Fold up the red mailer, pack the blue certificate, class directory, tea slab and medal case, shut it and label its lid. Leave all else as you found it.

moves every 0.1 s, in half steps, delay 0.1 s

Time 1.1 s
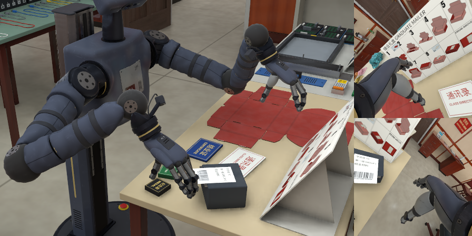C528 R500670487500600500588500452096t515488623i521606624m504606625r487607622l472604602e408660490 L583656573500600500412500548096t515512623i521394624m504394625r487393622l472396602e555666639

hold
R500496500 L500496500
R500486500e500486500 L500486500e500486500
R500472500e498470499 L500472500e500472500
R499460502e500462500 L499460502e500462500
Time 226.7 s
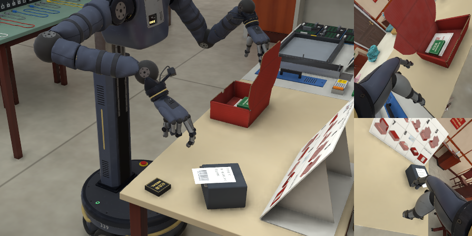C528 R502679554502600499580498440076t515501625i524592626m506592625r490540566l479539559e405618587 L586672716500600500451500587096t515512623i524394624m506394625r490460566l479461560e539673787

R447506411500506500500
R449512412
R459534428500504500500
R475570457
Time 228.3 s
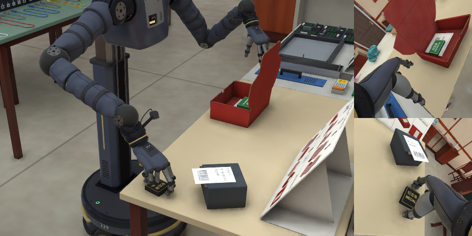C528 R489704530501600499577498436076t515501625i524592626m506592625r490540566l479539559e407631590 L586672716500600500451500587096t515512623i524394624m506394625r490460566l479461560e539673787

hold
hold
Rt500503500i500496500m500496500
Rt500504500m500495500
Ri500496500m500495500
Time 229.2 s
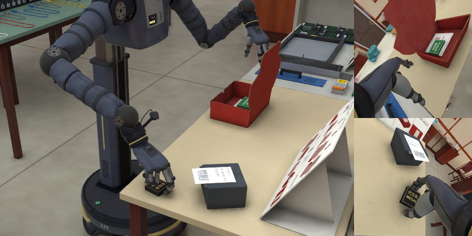C528 R489704531501600499577498436063t515506625i524585626m506584625r490540566l479539559e407631590 L586672716500600500451500587096t515512623i524394624m506394625r490460566l479461560e539673787

Rt500504500i500495500m500495500
Rt500504500i500495500m500495500
Rt500504500i500495500m500495500
Rt500499500i500495500m500499500
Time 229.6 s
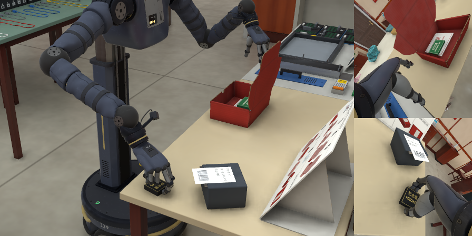C528 R489704531501600499577498436055t515509625i524579626m506579625r490540566l479539559e407631590 L586672716500600500451500587096t515512623i524394624m506394625r490460566l479461560e539673787

Rt500501500i500499500
Rt501510499i500497499m500496499r500501499l500500499
Rt501520498i499493499m500492498r500500497l500500497
R500498500t502524497i499490498m500490497l501500497
R500486500t501522497m500490497r500500497
R500474500t501523497i499487498m500487497r500500497l501501498
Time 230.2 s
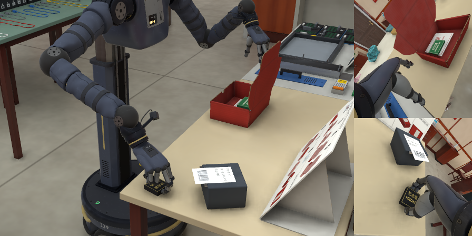C528 R489704531501600499577498436051t515511624i524577625m506577625r490540563l479539557e407630589 L586672716500600500451500587096t515512623i524394624m506394625r490460566l479461560e539673787

R500468500m500488497l501500498
R500468500r500500497l500500498
R500480500l500500498
R500494500i499489498r500501497l500500498
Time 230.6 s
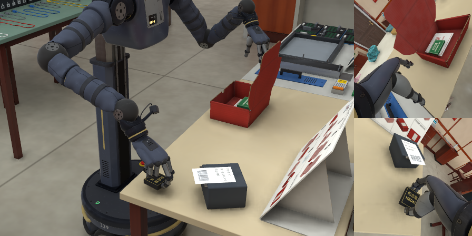C528 R489698531501600499577498436051t515511624i524576625m506576625r490540560l479540555e406626589 L586672716500600500451500587096t515512623i524394624m506394625r490460566l479461560e539673787

hold
Rl500501498
R500492500 L501500498t500496501i500504501m500504500
R501454503r499501499 L509500496494506499500i500505501m500505500
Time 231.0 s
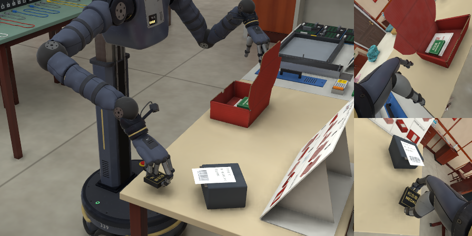C528 R489697531501600499577498436051t515511624i524576625m506576625r490541557l479540552e406626589 L586672716500600500451500587096t515512623i524394624m506394625r490460566l479461560e539673787

R506416510 L516502491485512499500i500506501
R520414535500498500500 L520502488482514500500t500494500i500505500m500505500e491512491
R534434561500496500500r500501499l500501499 L520504488482514500500t500494500i500505500m500505500
R545464578500494500500 L520502488483516498500t500495500i500504500m500505500
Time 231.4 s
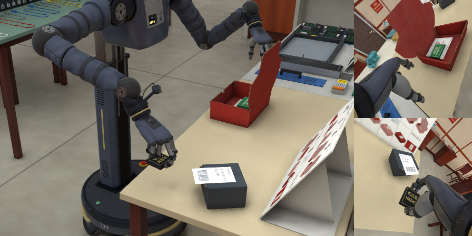C528 R493680538502600499578498437051t515511624i524576625m506576625r490542556l478541551e404611587 L590673713500599488460511591086t515504624i524403626m506401625r490460566l479461560e538675785

R551486588500494500500 L521502486483516498500t500495500i500505500m500505500
R553498592502494501500 L519502485482514500500t500494500i500504500m500505500
R552498591502494501500 L519502485482514500500t500494500i500504500m500505500
R553498592500494500500 L521502486483514498500t500494500i500504500m500505500
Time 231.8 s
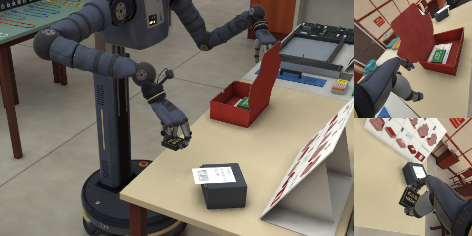C528 R503679555501600499580498440051t515511624i524576625m506576625r490542556l478542551e405616587 L594673709499597477470522593076t515498624i524408626m506407625r490460566l479461560e538675784

R553498592500494500500 L520504488483514498500t500494500i500504500m500505500
R553498592 L520504488483516498500t500495500i500504500m500505500
R552498593500494500500 L520504488482516500500t500495500i500505500m500505500
R552498593500494500500t503524496r500501500 L521502486482514500500t500495500i500505500m500505500
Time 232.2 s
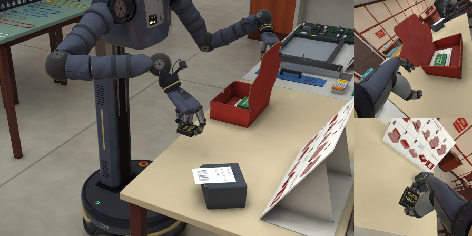C528 R516678577501600499582498444051t515511624i524576625m506576625r490542556l478542551e414637589 L599673706496593463482535592062t515491624i524414626m506414625r490460566l479461560e540676780

R553498592500494500500 L521502486483514498500t500495500i500505500m500505500
R553500592502494501500 L521504486483514498500t500496500i500505500m500505500
R553500592502494501500 L521504486482514500500t500496500i500505500m500505500
R553498592500494500500 L521504486482516500500t500496500i500505500m500505500
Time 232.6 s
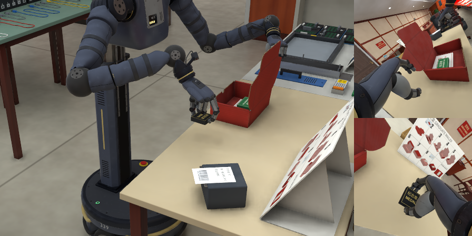C528 R526678595501600499585499447050t516511624i524577625m506576625r490543556l478542551e426648590 L603674702493588453491546588052t515486624i524420626m506419625r490460566l479461560e542675776

R553498592500494500500 L520502488483516498500t500496500i500505500m500505500
R555498592501494498500 L521502486483514498500t500496500i500505500m500505500
R556498591e590532532 L521504486483514498500t500497500i500505500m500505500
R557498589500498500500t501523496 L521504486483514498500t500496500i500505500m500505500
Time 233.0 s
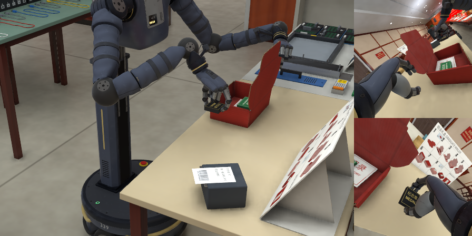C528 R539678615502600499587498450050t516511624i524577625m506576625r490543556l478542551e445659596 L607674699488581443502557582041t515481624i524426626m506426625r490460566l479461560e546674771

R558500587 L521504486483514498500t500496500i500505500m500505500
R561500586500498500500 L521504486482516500500t500496500i500506500m500505500
R563500586 L521504486482516500500t500496500i500506500m500505500
R562504585 L521504486485514499500t500496500i500506500m500505500
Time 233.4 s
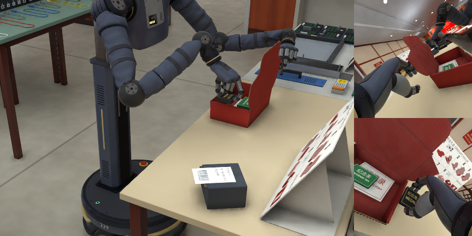C528 R552678634502600499587498451051t516511624i524576625m506576625r490543556l478542551e465664605 L612675695481573434511568572030t515477624i524433626m506432625r490460566l479461560e552670764

R559516581e571506553 L522504484485514499500t500496500i500506500m500505500
R546546558e538510543 L518502483483516498500t500496500i500506500m500505500
R532574533e506520531 L514504478485514499500t500496500i500506500m500505500
R516582513e485522519 L499502472489510499500t500495500i500506500m500505500
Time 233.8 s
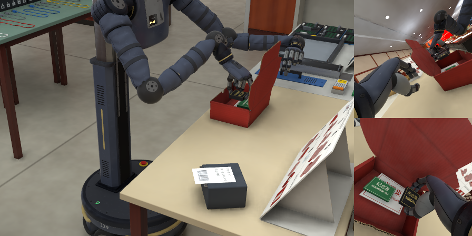C528 R564687649501600499587499451051t516511624i524576625m506576625r490543556l478542551e480667618 L616676691473563428520577560017t515472624i524441626m506439626r490460566l479461560e562660755

R506572501e479520509 L486502467494506499500t500495500i500506500m500505500
R499552497e479514505 L477502467t500495500i500506500m500505500
R498534499t500523497e487508502 L476502472t500495500i500505500m500505500
R498516499 L484502483t500495500m500506500
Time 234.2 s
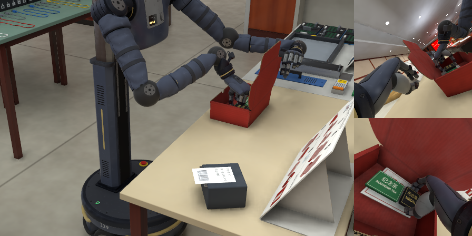C528 R565698649501600499587498451051t516511624i524576625m506576625r490543556l478542551e477670620 L613676685471562427522579557006t515467624i524447626m506444626r490460566l479461560e561661752

Lt500495500
Lt500495500
Lt500495500
Lt500498500l500500499
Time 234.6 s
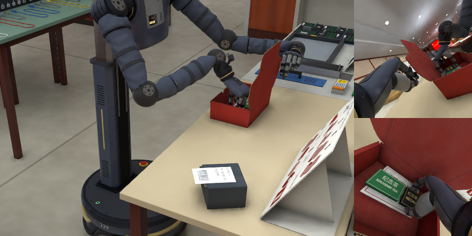C528 R565700649502600499587498451051t515511624i524576625m506576625r490543556l478542551e476671619 L611676683471562427522579557000t515460625i524449626m506449626r490460566l479461560e559663751

Lt501491497i498505498m500505498r500500499
Lt501484493i498508496m500508495r500500497l500500497
L499498502t503473487i496514493m499513492
Lt504467482i495517492m498515490r500500497l501499497
Li494516492r500500497l501499497
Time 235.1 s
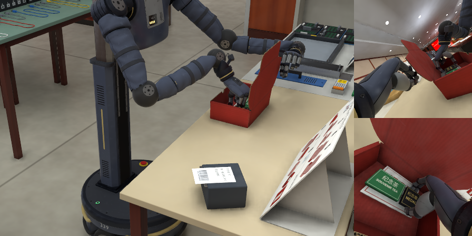C528 R565700649502600499587498451051t515511624i524576625m506576625r490543556l478542551e476671619 L611676683471562427522579557000t516456623i525451625m506452624r490460563l478461557e559663752

Lt504471483r500500497
Lr500500497l500500498
R500504500 Li494515492r500500497l500500498
R500510500 L498500499l500500498
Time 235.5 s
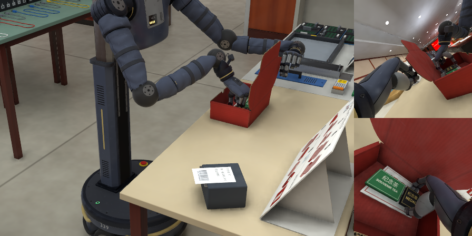C528 R565700649502600499587498451051t515511624i524576625m506576625r490543556l478542551e476671620 L611676683471562427522579557000t516453622i525452625m506452624r491460560l479460554e559663752

R499518502 Lt504473484r500499498l500499498
R499526502 Ll500499498
R498528499t503524497 L494500503r499499499
R498530499 L480500512500498500500r499499499l500499499
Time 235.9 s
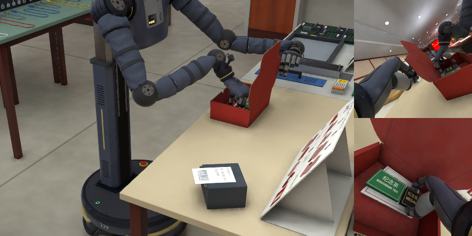C528 R565700650502600500587498451051t513511624i524576625m506576625r490543556l478542551e476671620 L610676684471562427522579557000t515453622i524450625m506452624r491459557l478459552e558664752

L470500518500496500500r499499499
L465498520500496500500r500498499
L463498514499494502500
L461496509499492502500
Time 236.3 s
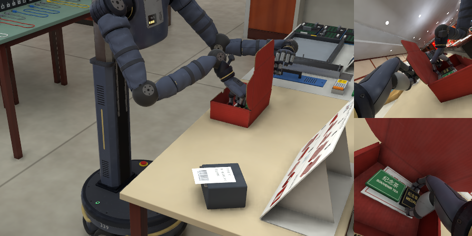C528 R566700650501600500587499451051t513510624i524576625m506576625r490543556l478542551e476671620 L603675688474562426521578558000t515453622i524451625m506452624r490458556l478458551e549673757

L462492500499492502500
L464488490499494502500
L468486479500492500500i495516492
R496528498 L470484471500488500500
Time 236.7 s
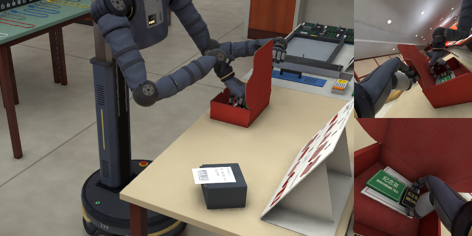C528 R566700650502600500587499451050t513510624i524576625m506576625r490543556l478542551e476671620 L596673688478562424517579559000t515453622i524451625m506452624r490457556l478458551e542678760

L475486466499484502500
L478488464499478502500
L481490463500472500500e450522510
L482494461500468500500e452520522
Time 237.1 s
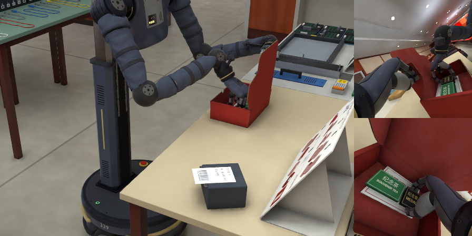C528 R566700650501600500587499451050t513510624i524576625m506576625r490543556l478542551e476671620 L590670681490562422508579561000t515453622i524452625m506452624r490457556l478458551e530684760

L486498463500468500500e457516522
L490500463500470500500e463512519
L495502470500476500500e475506514
Le487504507
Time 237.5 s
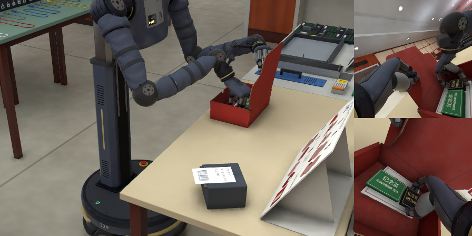C528 R566700650502600500587499451050t513510624i524576625m506576625r490543556l478542551e476671620 L587669674506562422496578562000t515453622i524451625m506453624r490457556l478458551e524686763

hold
hold
L494504506504496502500e496498520
L476504524512490504500e484498548
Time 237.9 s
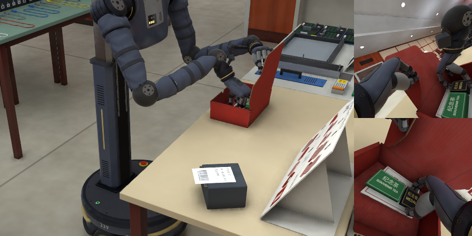C528 R566700650502600500587499451050t513510624i524576625m506576625r490543556l478542551e476671620 L587669673510562422492578561000t515453622i524451625m506453624r490457556l478458551e522686766

L461502536520486504500e471500555
L457502538522486505500e465502545
L464504538525490504500
L474506536529498504500
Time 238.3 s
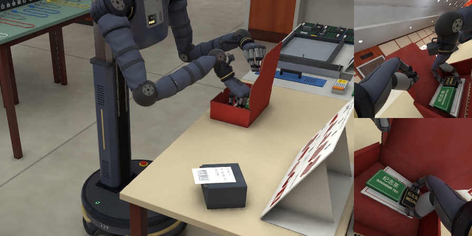C528 R565700650502600500587499451050t513510624i524576625m506576625r490543556l478542551e476671620 L578669681515573433484569571000t515453622i524451625m506453624r490457556l478458551e516686776

L485508533531506505500
L496510525529514504500
L503510520529518504500
L504510518529520504500
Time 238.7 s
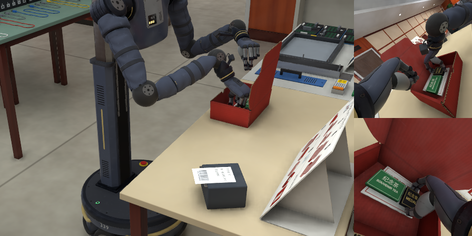C528 R566700650502600500587499451050t513510624i524576625m506576625r490543556l478542551e476671620 L575671689510586450487551585000t515453622i524451625m506453624r490457556l478458551e525682783

L504510518529520504500
L504510518529520504500
L504510518529520504500
L503512520529520504500
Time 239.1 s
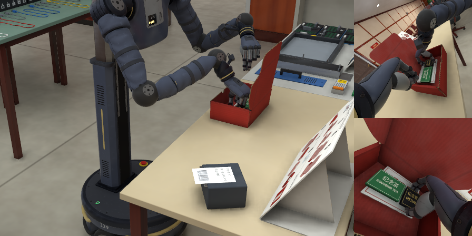C528 R566700650502600500587499451050t513510624i524576625m506576625r490543556l478542551e476671620 L575674694502595470499530595000t515453622i524451625m506453624r490457556l478458551e538675784

L503508515523514503500
L503504506511506501500
hold
hold
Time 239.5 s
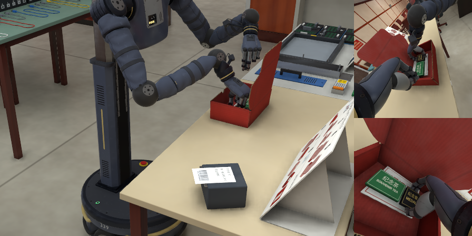C528 R566700650502600500587499451050t513510624i524576625m506576625r490543556l478542551e476671620 L574675697499598482507518598000t515453622i524451625m506453624r490457556l478458551e542672784

L504502497
hold
hold
L505504496
L507504495
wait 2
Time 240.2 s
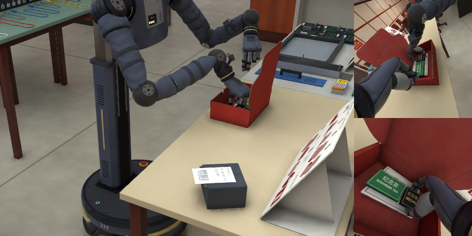C528 R566700650502600500587499451050t513510624i524576625m506576625r490543556l478542551e476671620 L575675696499598482507518598000t515453622i524451625m506453624r490457556l478458551e543672784

R496514498t503522498i499490499m500490498
R496500498t501510500i499496500m500495500
R498498499t500499500i500500499m499500500
R498496499t499498500i500501500m500501500
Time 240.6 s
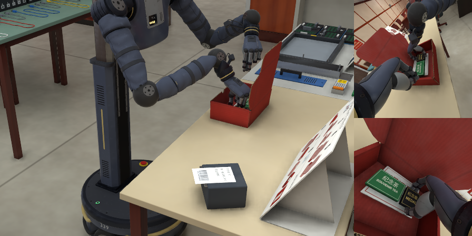C528 R565700649501600500587499451052t514509624i524577625m506577625r490543556l478542551e476671620 L576675696499598482507518598000t515453622i524451625m506453624r490457556l478458551e543672784

R497482501t500497500i500503500m500503500
R497466501t500497499i500504500m500504499
R488448496t500496500i500508500m500508500r500499502l500499501
R477434492t501499500r500498506l501498505
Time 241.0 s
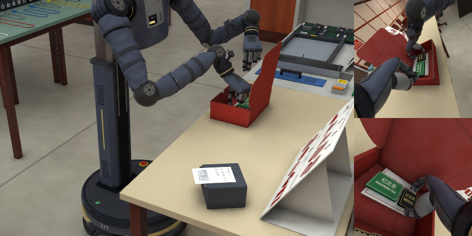C528 R564693649502600499587498451061t514506624i524582625m506582625r490543556l478542551e477669619 L575675696499598482507518598000t515453622i524451625m506453624r490457556l478458551e543672784

R467424489t501501500r500499505l500498504e506480476
R464426490r500499503l500500504
R477452492t501502500r500500502l500499504
Rr500500502l501499504
